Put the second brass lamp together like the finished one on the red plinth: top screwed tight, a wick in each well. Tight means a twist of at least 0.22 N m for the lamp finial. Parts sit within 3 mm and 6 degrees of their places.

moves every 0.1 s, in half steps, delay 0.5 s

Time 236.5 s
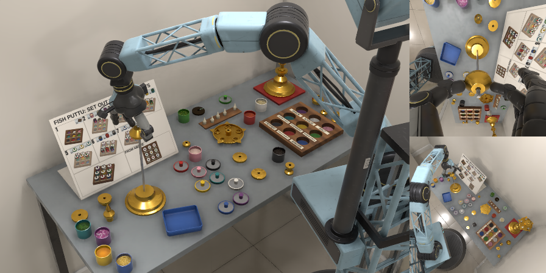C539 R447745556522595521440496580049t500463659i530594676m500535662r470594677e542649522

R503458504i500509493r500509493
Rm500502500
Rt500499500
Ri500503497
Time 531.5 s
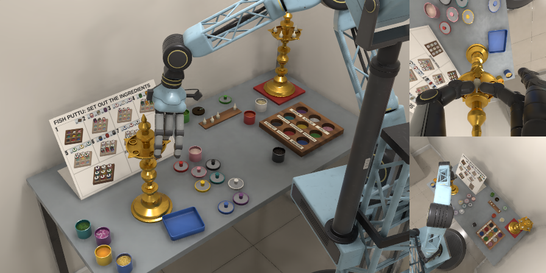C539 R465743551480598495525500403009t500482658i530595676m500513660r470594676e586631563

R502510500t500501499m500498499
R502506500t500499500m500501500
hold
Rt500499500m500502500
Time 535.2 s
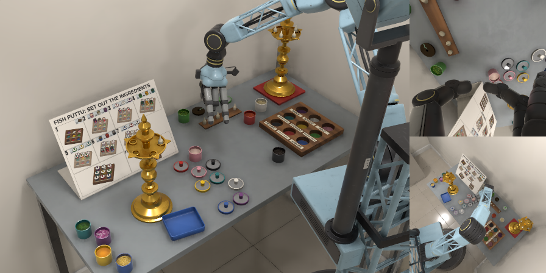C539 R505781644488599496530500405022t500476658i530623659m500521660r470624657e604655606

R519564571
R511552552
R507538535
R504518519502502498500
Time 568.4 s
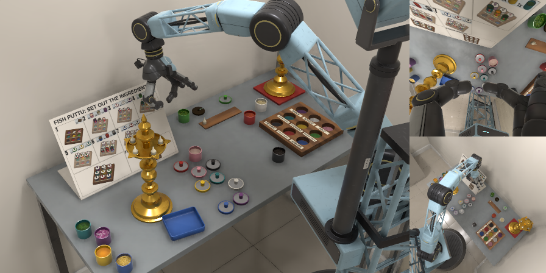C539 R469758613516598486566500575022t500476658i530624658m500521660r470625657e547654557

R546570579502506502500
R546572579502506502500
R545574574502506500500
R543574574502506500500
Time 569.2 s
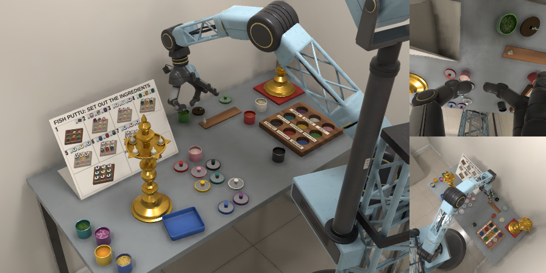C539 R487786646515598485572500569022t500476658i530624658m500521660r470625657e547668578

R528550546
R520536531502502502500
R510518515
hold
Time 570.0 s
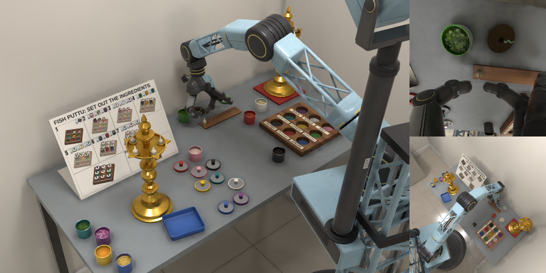C539 R499808666514598484575500566022t500476658i530624658m500521660r470625657e548684594

R504516499
R508530499
R508538499
R504530501
R502524498
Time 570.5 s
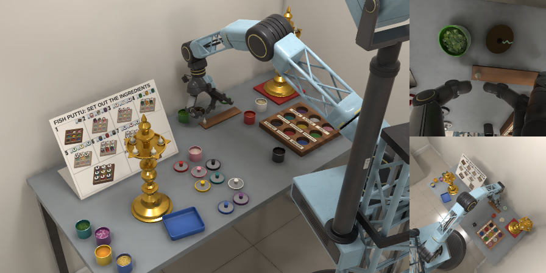C539 R499808666514598485575500566022t500476658i530624658m500521660r470625657e548684594

R500518500t500502500i500501499m500498500
R500510500t500505500m500495500
Rt500505500m500495500
Rt500505500m500495500
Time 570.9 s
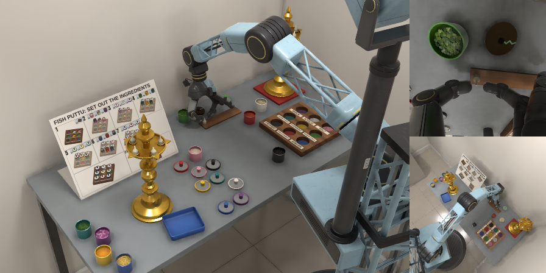C539 R500814665514598484575500566022t500476658i530624658m500521660r470625657e548687595

Rt500504500m500495500
Rt500503500m500495500
Rt500504500m500494500
Rt500500499m500497498r500499501
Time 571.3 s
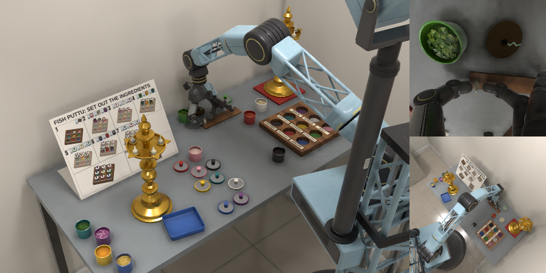C539 R500817665514598485575500566013t500480658i530623659m500517660r470625657e547688596

Rt500502497i500499501m500495496r500494505
R500498500t500504496i500494505m500492494r500493506
R500482500i500491507m500493496r500492506
R499462496t500506497i500491507m500492496r500492506
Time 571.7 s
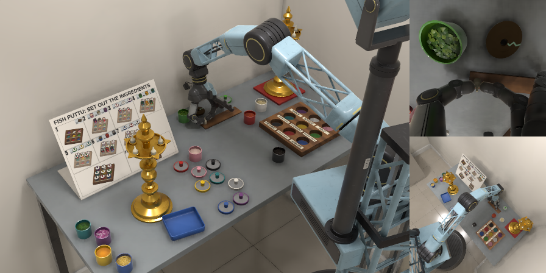C539 R500816665513598485575500566008t500482659i530623659m500513662r470625657e547688596

R491440479i500492506r500492506
R481426457500502500500i500492505r500492505
R472420438i500493505r500492505
R471422430498502498500i500495503r500492505
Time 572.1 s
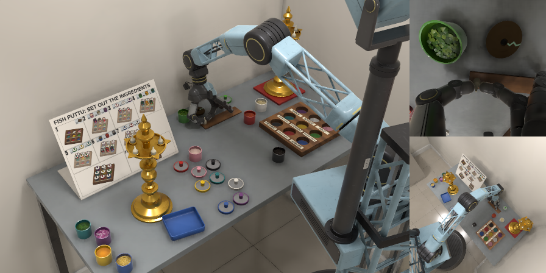C539 R500814665514598484575500566009t500482658i530616664m500513660r470617663e547688596

R468426423498502498500i500495503r500492505
R466428423498504498500i500499500r500492505
R464428421500504500500i500498501r500493504
R464428419498504500500i500497501
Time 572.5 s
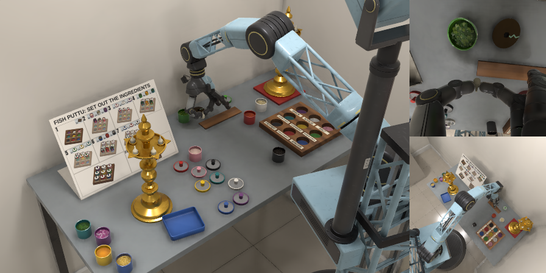C539 R496800656513598485576500565009t500482658i530608670m500513660r470607670e548677588

R464428419498506500500
R466430419498506500500i500496502r500499500
R465434417498506500500i500495502
R465436415498506498500
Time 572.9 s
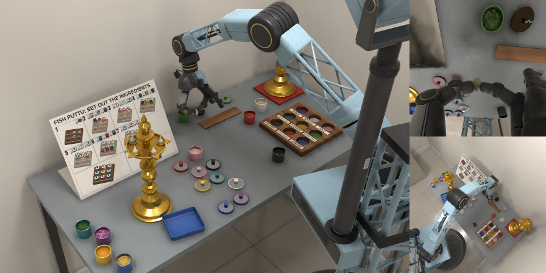C539 R490787642513598485577500563009t500482658i530604672m500513660r470599675e548665577

R463436416498508498500i500496502r500498501
R463436414500508500500
R463440412500508500500
R463442410498510500500
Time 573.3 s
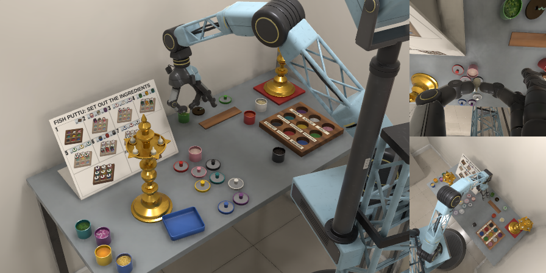C539 R482771623512598484580500559009t500482658i530598675m500513660r470596676e550655565

R464446408498512500500
R464448408498512500500
R462450406498512500500
R462454406498514498500
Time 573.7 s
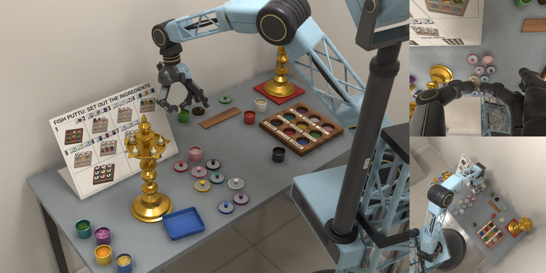C539 R474758605511598483584500555008t500482658i530596676m500513660r470595677e552648554

R462458404500516498500
R462460404500516500500
R464472408498516500500
R466484419498518500500
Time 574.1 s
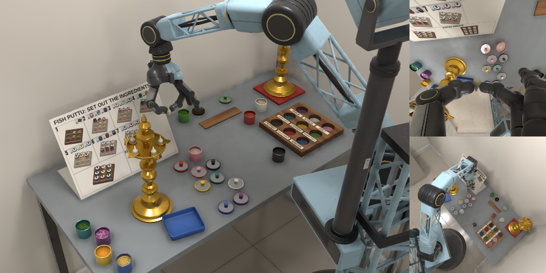C539 R467749589510598482588500548008t500482658i530595676m500513660r470595677e553643545

R474496438500516500500
R483504457500512500500
R492506481
hold
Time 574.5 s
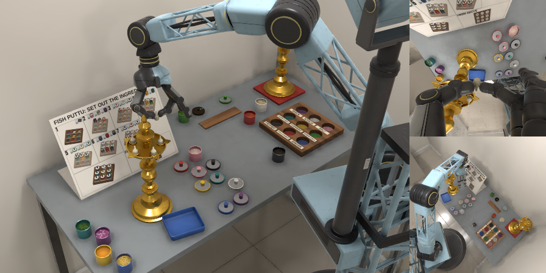C539 R459742570508598481593499537008t500482658i530595676m500513660r470595677e553641536

R500500502498502502500
hold
hold
R500512498
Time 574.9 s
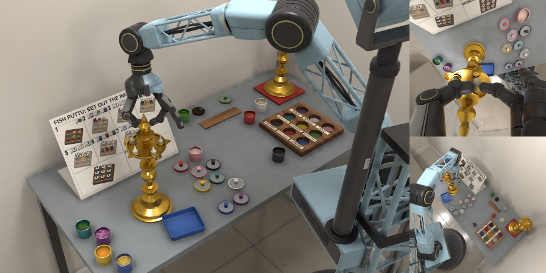C539 R455742560507598481596499529008t500482658i530595676m500513660r470594677e552641531

R501522496
R500526498
R500522500
R500518500
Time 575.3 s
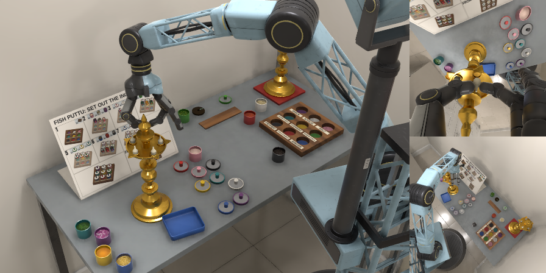C539 R455742560506598480596500528008t500482658i530595676m500513660r470594677e552641532

R500516500502500500500t500504498i500499500m500494497
R502510500t500501499i500499500m500498499
R502506500t500499500i500501500m500501500
Ri500501500
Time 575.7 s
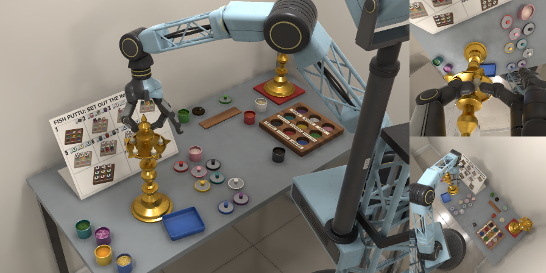C539 R455747560506598479596500528008t500482658i530595676m500513660r470594677e551642532

Rt500499500
Rt500498500m500501500
Rt500496500m500503500
Rt500494500i500509495m500507500r500510495
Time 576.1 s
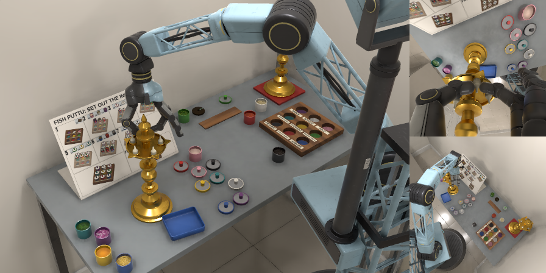C539 R455748560506598480596500528010t500481658i530596676m500514660r470594677e551642532

Rt500497500i500516491r500517491
Ri500517490m500504500r500518489
Ri500516489r500515490
R500486502i500513490r500513490
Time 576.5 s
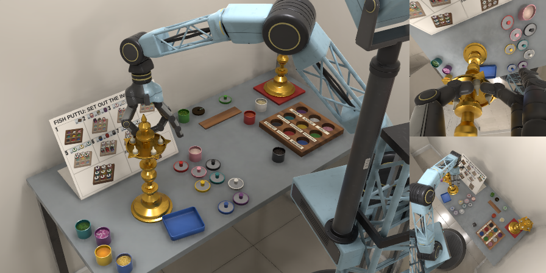C539 R455749560506598480596500528013t500479658i530596676m500515660r470594677e551642532

R499464504i500511491r500511491
R493444521t500497500m500503500
R486438549t500494500m500506500
R478450576t500491501m500509500r500502498
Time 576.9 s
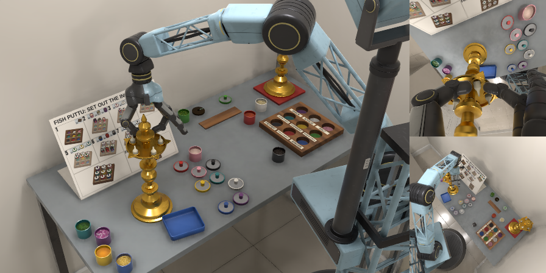C539 R455749560506598480596500528022t500476658i530613666m500521660r470613666e551642532

R474468589t500489501i500501499m500511500r500501499
R475482583t500488505m500512505
R481490564t500490508m500511509
R489494539t500493507
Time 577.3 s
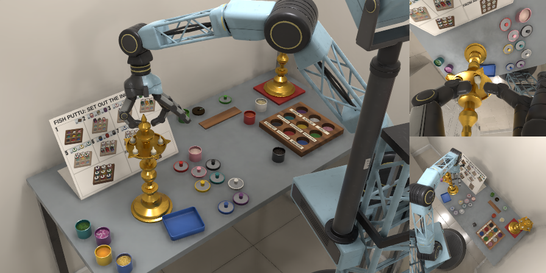C539 R453738566506598481596500528029t500473658i530624658m500525660r470624658e551642533

hold
R499500504
hold
hold
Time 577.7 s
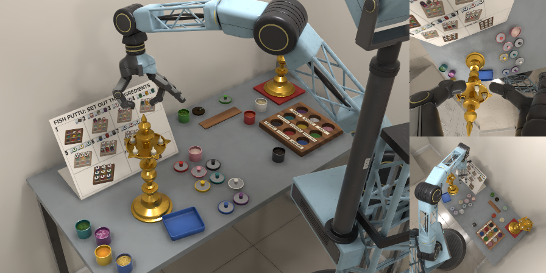C539 R448734581506598480596499528056t500460663i530624657m500539667r470624657e546649542

R507504481502506500500t500505494m500496495
R513510459502514500500t500510491m500493491
R523516434506524501500t500511492m500491492
R526518425508530501500m500490495
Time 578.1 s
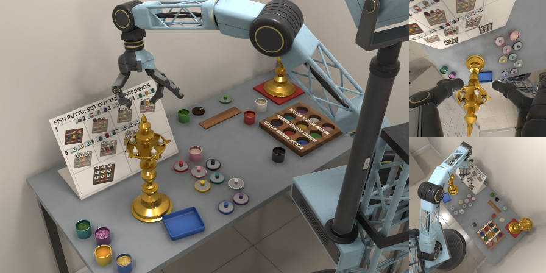C539 R448734582506598480596500528060t500458667i530625657m500541669r470624657e545650543

R525518421508530501500m500490499
R521516432506526501500t500502500m500494500
R517514450504518501500t500502501m500496500
R513510465502512498500t500503501
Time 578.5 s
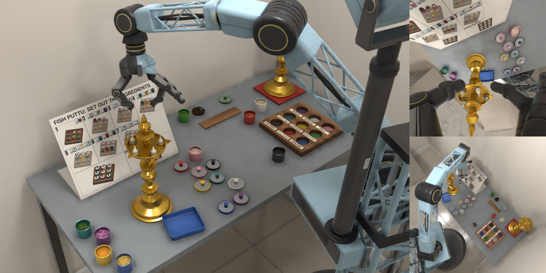C539 R451737573503598482599500516042t500467659i530625657m500532661r470624657e549645538

R507504481502506498500t500504500m500499499
Rt500505499i500497503m500496498r500497503
R500500502500500500500t500502500i500501500m500499500r500501500
Ri500499501m500498500r500499501
